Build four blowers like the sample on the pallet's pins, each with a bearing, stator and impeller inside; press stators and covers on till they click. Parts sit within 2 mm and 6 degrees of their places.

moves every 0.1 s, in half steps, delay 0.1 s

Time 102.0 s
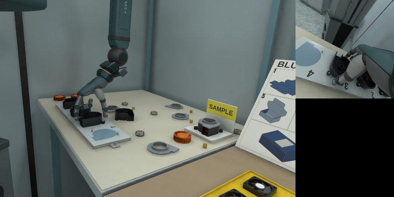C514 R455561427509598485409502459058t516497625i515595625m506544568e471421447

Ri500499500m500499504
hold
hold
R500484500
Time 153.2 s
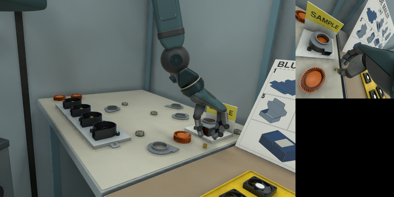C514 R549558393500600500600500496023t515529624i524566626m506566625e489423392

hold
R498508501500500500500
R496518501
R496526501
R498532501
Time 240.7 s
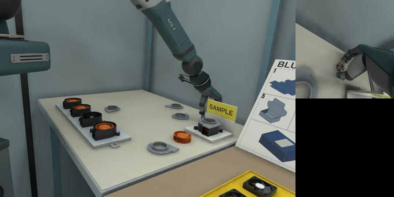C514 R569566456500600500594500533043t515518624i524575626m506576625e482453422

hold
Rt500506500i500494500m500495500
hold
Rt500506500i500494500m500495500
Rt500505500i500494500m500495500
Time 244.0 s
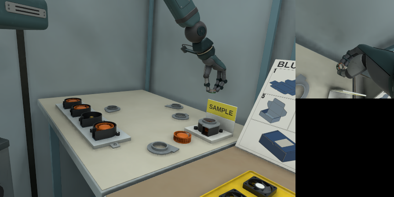C514 R569535456500600500594500533023t515526625i524564625m506563625e482423422

R500462500e500462500
R500464500e500464500
R500472500e503470500
R500484500
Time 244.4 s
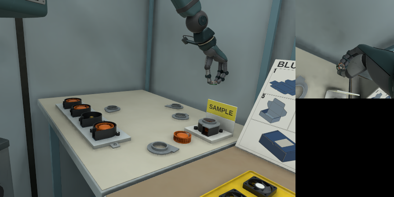C514 R569527456500600500594500533023t515526625i524564625m506563625e482415422

hold
hold
hold
hold
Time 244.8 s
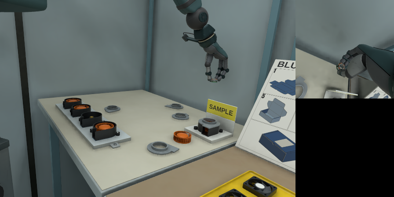C514 R569525456500600500594500533023t515526625i524564625m506563625e482413422

R484504494
R463508490
R437512484
R413518479
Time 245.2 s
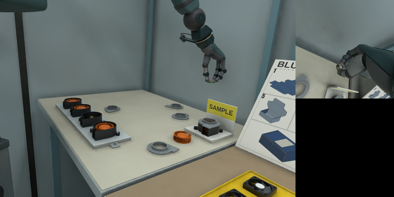C514 R565526455500600500594500533023t515526625i524564625m506563625e482410422

R400522473
R397524473500498500500t501509498i499495499
R395524474t502510497i499494498
R395526474500498503500t502511497m500497499
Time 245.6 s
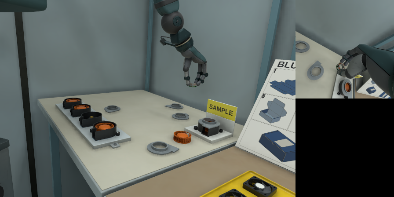C514 R545531450501600501594499534023t515526625i524564625m506563625e478402422

R395524474500498503500i499493498
R397524473498496501500t501510498
R397524473t501509498
R397526473t501510498
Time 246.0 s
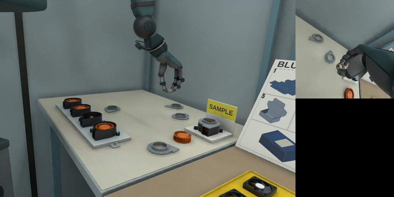C514 R522536444501600500593499535022t515527624i524564625m506563625e477398423

R395526474501498502500
R396526476500496500500t501509498i499494498
R396526476498494501500t502510498
R395524474i498493498
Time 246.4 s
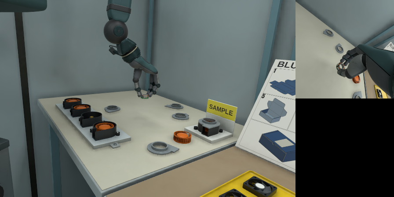C514 R499542438501600501593499537022t515527624i524564625m506563625e477401425

R395524474500496500500t502507499i499495499m500498500
R395526474500494500500
R397526473498494501500t501509498i499494498m500498499
R401526475500494500500t501508498
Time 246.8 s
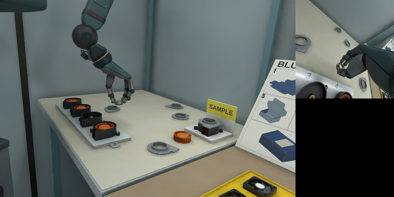C514 R476547432501600500591499541022t515526625i524564625m506563626e479412429

R413528479500494500500t501507498i499495499
R434528483500494500500t501508498i499494499
R461528491i499495499
R486526498500498503500
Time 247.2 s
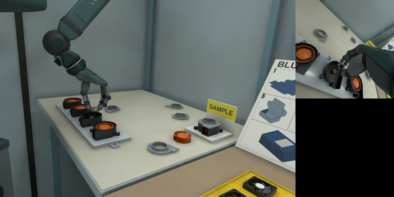C514 R458553427501600500589499545022t515527624i524564625m506563625e480429434

R497516500
R501506502500500500500
hold
hold
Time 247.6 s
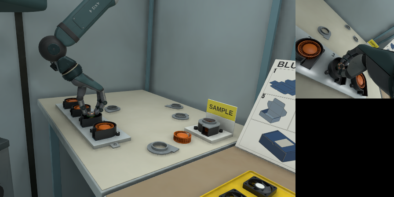C514 R456557426500600500589500546022t515527624i524564625m506563625e480434435

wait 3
R502504499
R503510500
R503512500
R500510500
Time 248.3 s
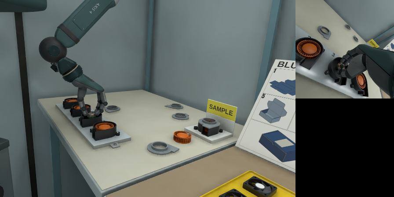C514 R456558427500600500589500546022t515527624i524564625m506563625e480435434

R500506500
hold
hold
Rt500505499i499496499m500499500
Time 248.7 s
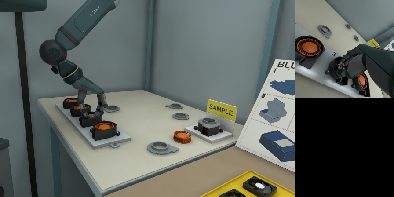C514 R456559427500600500589500546022t515527624i524564625m506563625e480436434

Rt500502500i500499500m500499500
Rt500499500i500501500m500501500
Rt500497500i500503500m500503500
R500496500i500503500m500504500
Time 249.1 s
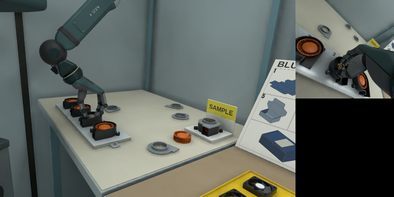C514 R456559427500600500589500546025t515525625i524565626m506563625e480436434

R500492500
R500490500t501500500i500503500m500503500
R500492500i500502500m500502500
R500494500t500501500m500502500
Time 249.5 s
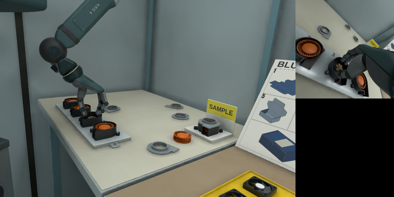C514 R456557427500600500589500546030t515523624i524569626m506567625e480435434

R498498501t500501500
hold
R500500500
hold
hold
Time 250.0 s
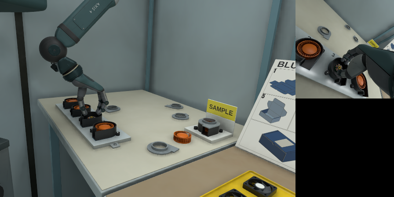C514 R456557427500600500589500546030t515524624i524569626m506569625e480434435

Rt500505500i500494500m500495500
hold
Rt500505500i500494500m500495500
Rt500505500i500496500m500495500
Rt500502500i500498500m500499500
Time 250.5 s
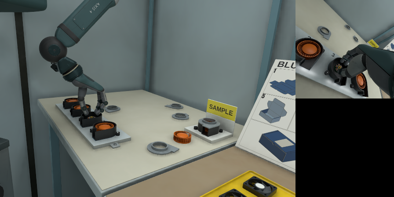C514 R456557427500600500589500546020t515529624i524563626m506564625e480434435

Rt501509497i499494498m500496498
Rt500501500i500498500m500499500
Rt500508498i499495499m500496499
Rt501515495i499493497m500493497
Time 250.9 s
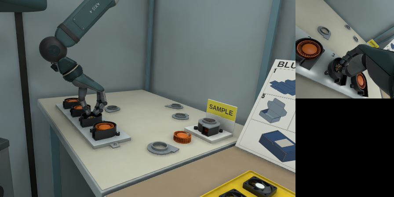C514 R456557427500600500589500546009t516535623i523558625m506560624e480434435

R500504500t499498501i500502500m500501501
R500510500
R500514500
R500516500t500496501
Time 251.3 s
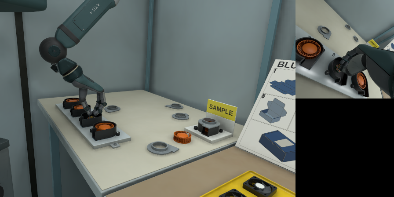C514 R456558427500600500589500546007t515537623i523558625m506559625e480435435

R500514500
R500512500
R500512500
hold
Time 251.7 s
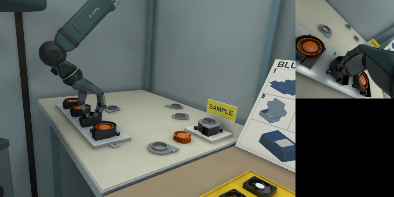C514 R456560427501600500589499546010t515534624i524560625m506558624e480437434

Rt500498500m500505502
hold
R501506502t500492500i501506500m500511502
R503494500t501491501i501507501m500513503
R509476499500502500500t501492501i500507501m500514503
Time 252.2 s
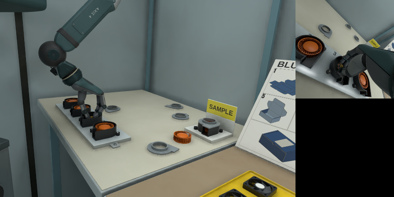C514 R456560426500600500589500546016t515530624i524563625m506559624e480437435

R537460493500510500500t500499500i500502500m500512502
R564456483500518503500i500499500m500502500
R586470475500524503500m500497500
R599488470500524500500t500501500m500494499
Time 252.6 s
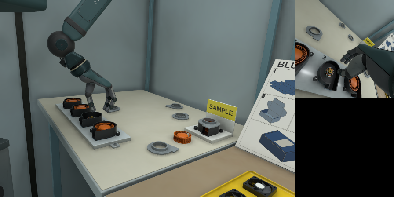C514 R466552424500600500593500537027t515527624i524566626m506571626e482426429

R605498469500522500500
R605498469500520500500
R605498469500518500500
R607498467499516498500
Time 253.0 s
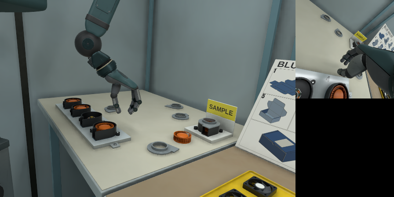C514 R488552418500600500598500522024t515528624i524566626m506566625e485415415

R607498467499514498500
R604500467500512500500
R604500467500512500500
R603502468499510498500
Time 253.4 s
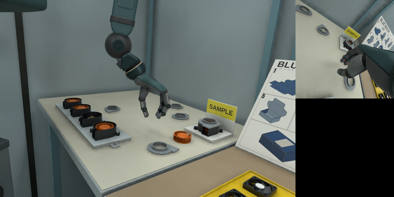C514 R512552412499600500599501511023t515528624i524566626m506566625e486411406

R591510472499508498500
R575520478499506498500
R552520483499504498500
R529516489
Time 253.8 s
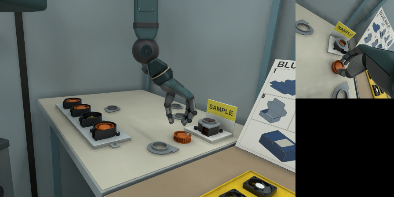C514 R530555406500600500600500506023t515528624i524566626m506566625e487414400

R511510495500502500500
hold
R500500500
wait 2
Rt500488500i500512500m500512500
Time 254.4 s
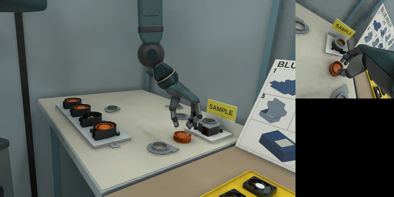C514 R533556405500600500600500505023t515528624i524566626m506566625e488417399

Rt500477500i500523500m500523500
hold
hold
hold
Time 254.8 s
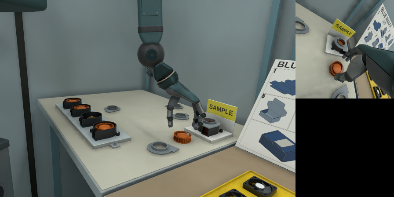C514 R533556405500600500600500505065t515507625i524587626m506587626e488417399

hold
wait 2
R500504500
R502512499
R503522500
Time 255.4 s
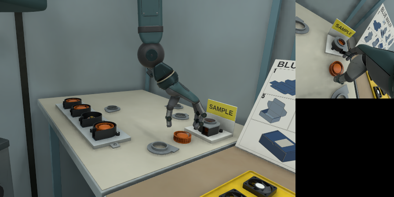C514 R533557405500600500600500505069t515505624i524588626m506589625e488418399

R503530500
R501530502
R500522500
R500512500
